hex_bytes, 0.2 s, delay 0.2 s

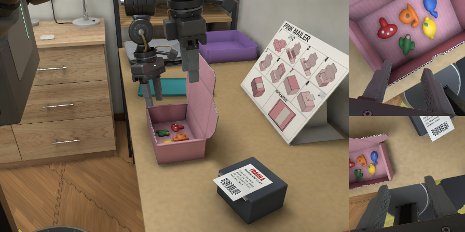R 34 271 629, 9 100 2, 21 0 -98, 50. L -62 468 863, 16 97 -19, -50 -9 -86, 43. Base. Camera 585, 0 52 85, 100 0 0

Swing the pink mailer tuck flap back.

93E61C87980188A8008BD7968378A871D8C0B859C6800800800
